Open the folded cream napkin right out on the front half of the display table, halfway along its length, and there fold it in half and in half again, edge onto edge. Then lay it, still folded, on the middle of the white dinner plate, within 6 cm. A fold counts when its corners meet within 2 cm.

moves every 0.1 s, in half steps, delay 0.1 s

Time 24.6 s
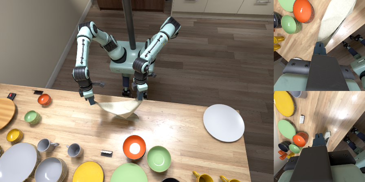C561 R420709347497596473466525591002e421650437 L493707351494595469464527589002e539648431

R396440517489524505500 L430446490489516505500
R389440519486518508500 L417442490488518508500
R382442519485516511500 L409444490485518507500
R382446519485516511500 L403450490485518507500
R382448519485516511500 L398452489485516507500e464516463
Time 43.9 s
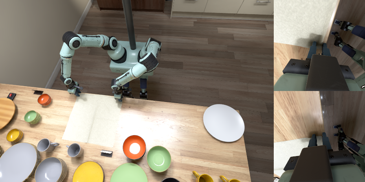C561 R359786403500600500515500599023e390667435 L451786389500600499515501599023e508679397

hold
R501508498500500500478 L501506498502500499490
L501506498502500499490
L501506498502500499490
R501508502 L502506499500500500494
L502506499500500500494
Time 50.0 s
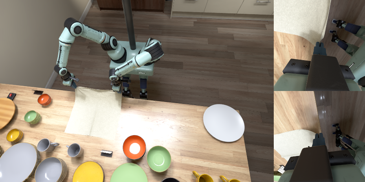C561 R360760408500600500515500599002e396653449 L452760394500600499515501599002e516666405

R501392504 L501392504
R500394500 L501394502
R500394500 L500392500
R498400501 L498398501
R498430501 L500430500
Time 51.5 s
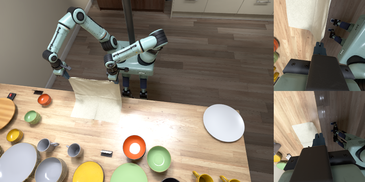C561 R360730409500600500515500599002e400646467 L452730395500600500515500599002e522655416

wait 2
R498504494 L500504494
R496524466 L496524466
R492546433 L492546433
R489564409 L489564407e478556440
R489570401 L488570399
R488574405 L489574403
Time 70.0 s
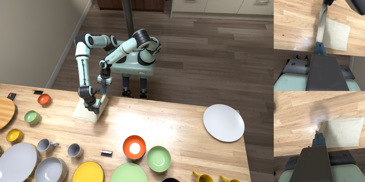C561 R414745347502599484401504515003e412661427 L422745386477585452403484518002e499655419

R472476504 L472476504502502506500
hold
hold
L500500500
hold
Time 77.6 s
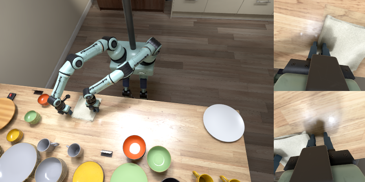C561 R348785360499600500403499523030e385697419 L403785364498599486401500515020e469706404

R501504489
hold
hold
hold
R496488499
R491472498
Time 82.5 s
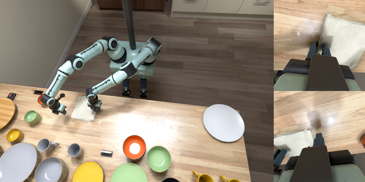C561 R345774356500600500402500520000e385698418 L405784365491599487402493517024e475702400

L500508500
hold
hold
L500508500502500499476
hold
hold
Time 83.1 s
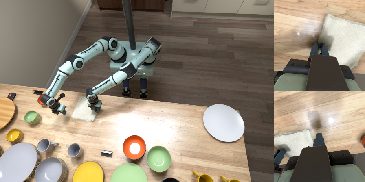C561 R345773356500600500402500520000e385698418 L405785364491599488402493517007e475703400

hold
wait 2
L514494498498498492500
L528480496498498486500
L544470493498498486500
L550468493
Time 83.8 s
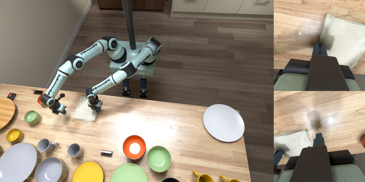C561 R345774356500600500402500520000e385698418 L408782364496599487401498516006e476701401

L540480494
hold
R500500500
L498500501499500498500
hold
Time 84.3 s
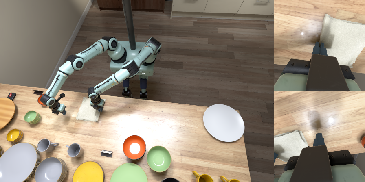C561 R345774356500600500402500520000e385698418 L413780363498599487401500516006e480697399

hold
hold
hold
L506508500
L514516498
L522524496
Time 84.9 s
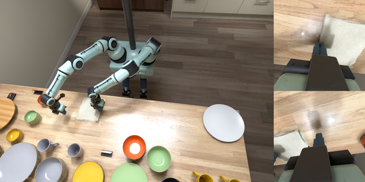C561 R345773356500600500402500520000e385698418 L414781363498599487401500516006e479697399

L520524496
L514518498
hold
hold
hold
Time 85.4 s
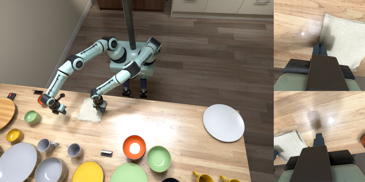C561 R345773356500600500402500520000e385698418 L417784363498599487401500516006e481697398

hold
L500500500500500500515
hold
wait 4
L500488500
L500476500
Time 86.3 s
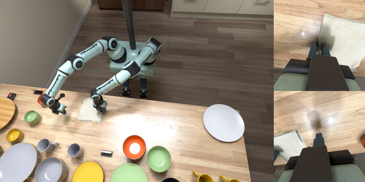C561 R345773356500600500402500520000e385698418 L417784363498599487401500516021e481697398

L500476500
hold
hold
L500500500
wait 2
L500508500501500504500
L500514500500500508500
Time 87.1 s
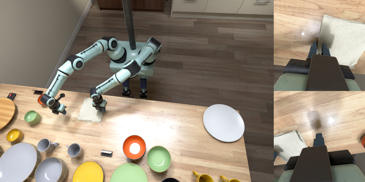C561 R345773356500600500402500520000e385698418 L417781363498599487401500516021e482695398

L500520500502502512500
L500520500502502512500
hold
hold
hold
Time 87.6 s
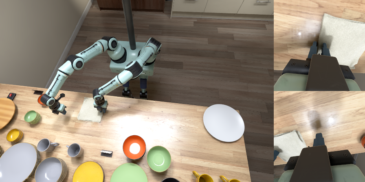C561 R345773356500600500402500520000e385698418 L417785363491599488402493516021e485696397

L500500500
hold
L500502500500500500479
hold
hold
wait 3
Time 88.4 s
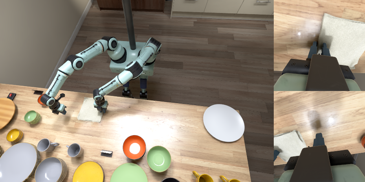C561 R345773356500600500402500520000e385698418 L417785363491599488402493516017e485696397

hold
hold
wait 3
L518490497500498492500
L536478493498498486500e509484502
L553468490498498486500e525472499
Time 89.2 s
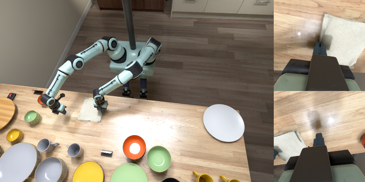C561 R345773356500600500402500520000e385698418 L417784363491599488402493516003e485696397

L558468491e540468494
L544478493
hold
L504498499
L500500500499500498500
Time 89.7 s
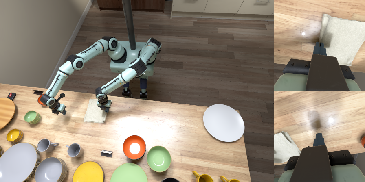C561 R345773356500600500402500520000e385699418 L427779361497599487401499515003e491690396

hold
L500500500
hold
R501498502500500500540 L506500498
R502484512500500500540 L544500493
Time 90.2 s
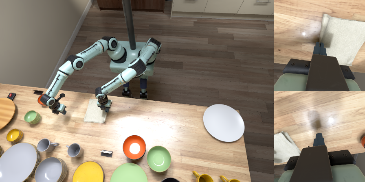C561 R345773356500600500402500520000e385699418 L427779361498599486401500515003e491690396

R504470526500500500538 L590500487502500501500
R505456536 L624498481
R508454539 L635498482505500503500
R507454538 L632500481e605470495
R505456538 L632500481504500501500e602476500
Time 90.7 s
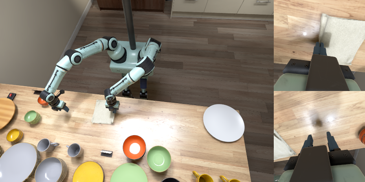C561 R346767362500600500402500520050e385688422 L445778359497599487401499516003e505684395

R507458538 L632500481e598478506
R507462536 L633498483504500501500e594478513
R508466533 L633500483e591482516
R507470529 L633498483504500499500e586486520
R508476525 L633500483504500499500
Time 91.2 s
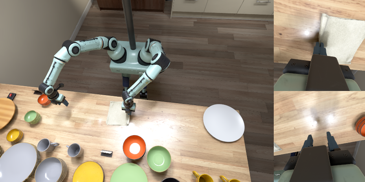C561 R348758370500600500402500520050e386674431 L477778354496599490401498516003e531678397

R506480521 L633500483506500498500
R506484521 L633500483
R506484519 L632498481505500496500
R506486519 L632498481
R506486519 L632498481505500496500e564506525
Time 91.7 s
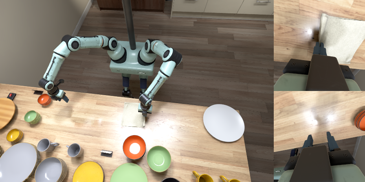C561 R349753375500600500402500520050e387669435 L506778350497600494401498516003e546676403

R506488519 L633500483
R508488520 L633498483504500499500
R508488519 L633500483504500499500
R508488519 L633498483505500496500
R506488519 L633500483
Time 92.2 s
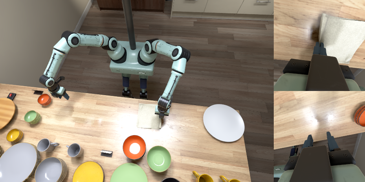C561 R351751379500600500402500520050e388665439 L535778347498600497401499516003e559679408

R505488517 L633498483505500496500
R505490517 L631496485e543532512
R506492513 L628494486504500499500
R505496509 L624492488
L619490487
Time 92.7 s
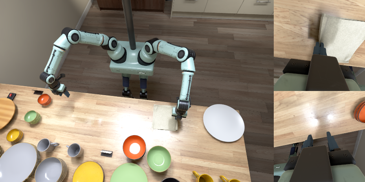C561 R352749383500600500402500520050e389662441 L561777344500600500401500516003e566684410

L616488490
L616488490
L615488492498500499500
L613490493494500495500
L608492492488500489500
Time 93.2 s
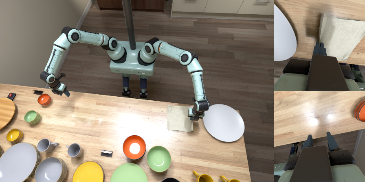C561 R352748383500600500402500520050e389662442 L590774341500600500401500516003e572694410

L604494491483500484500
L600496491477500480500
L600496493477500478500
L600496493475500478500e527504527
L600496493477500478500e527510527
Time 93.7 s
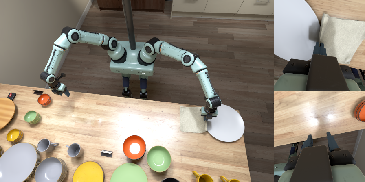C561 R352748383500600500402500520050e389662442 L610773340511599488402513515003e575695413

L598498493475500478500
L596500492477500478500
L590504494478500477500
L584508493480498477500
L578508495482498476500
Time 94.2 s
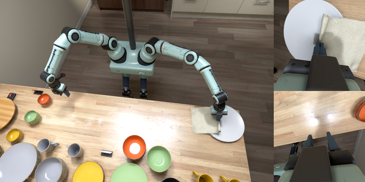C561 R352748383500600500402500520050e389662442 L633773338528591470406532511003e581699419

L576512496482498476500
L575512494482500476500
L576512496482498476500
L576512496482498476500
L576512496482498476500
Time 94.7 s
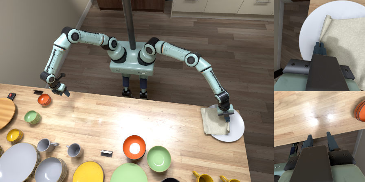C561 R352748383500600500402500520050e389662442 L650776337544580459413549504003e583706419

L574512496482500476500
L570510496483500478500
L549506498489500485500
hold
hold
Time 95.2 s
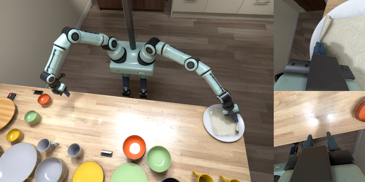C561 R352748383500600500402500520050e389662442 L664778337555568451422562498003e584717419

L499500498
hold
hold
L500500500
L500500500500500500523
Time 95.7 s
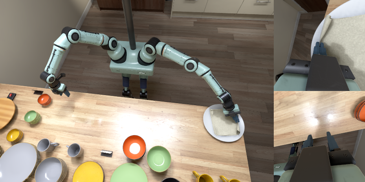C561 R352748383500600500402500520050e389662442 L665778336555567451422562497003e584717419

hold
hold
hold
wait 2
L515490500493498492500
L528478504492498486500
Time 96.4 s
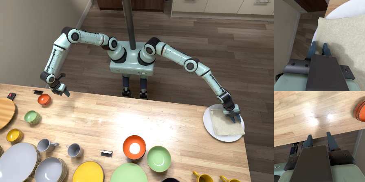C561 R352748383500600500402500520050e389662442 L665778336555567451422562497026e584717419

L529458512498498492500
L516442524508498506500
L498428534515500516500
L483426541518500519500
L467426550522500523500
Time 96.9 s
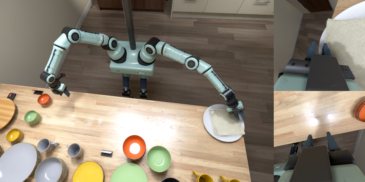C561 R352748383500600500402500520050e389662442 L668769340557567452423563497026e585712421

L453426560524500524500
L443426567525500526500
L440428570525500526500
L437430569523500528500
L440434564523500527500e490438536
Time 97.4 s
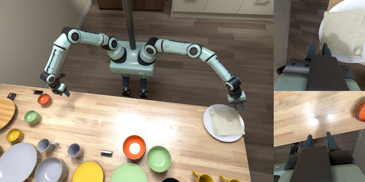C561 R352748383500600500402500520050e389662442 L659753352544583465413549506026e585691429

L458452546516500518500e493460525
hold
hold
L498502501501498502500
hold
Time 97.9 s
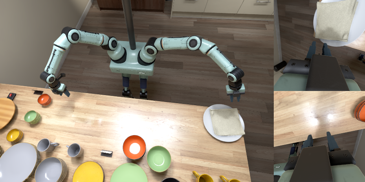C561 R352749383500600500402500520050e389662442 L651743361533591474408537511026e584682434

hold
L500500500
hold
hold
hold
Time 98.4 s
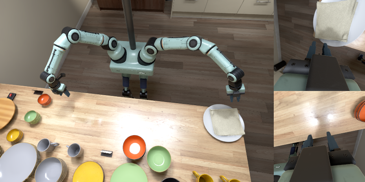C561 R352748383500600500402500520050e389662442 L651744361533591474408537510026e584682434

hold
hold
hold
hold
hold
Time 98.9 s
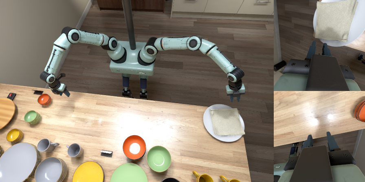C561 R352748383500600500402500520050e389662442 L651744361533591474408537510026e584682434

done
